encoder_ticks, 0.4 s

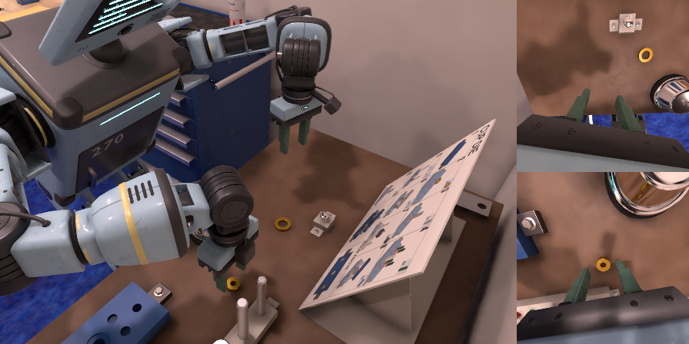R joints 128 28 -92 86 -85 91 -121, 568 -134 41, 0 0 -100, 0 100 0, 47. L joints 138 38 -89 100 -75 99 -134, 509 175 137, -1 0 -100, -29 -96 0, 46. Torso joints 333. Base. Camera 836 -423 638, -44 61 -66, 81 58 0
3499,2363,1000,3031,1079,3083,667,47,3617,2477,1037,3180,1189,3170,525,46,333,0,0,2048

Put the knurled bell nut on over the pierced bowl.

3507,2361,983,3030,1085,3070,671,42,3622,2477,1039,3179,1192,3174,525,46,330,0,0,2048
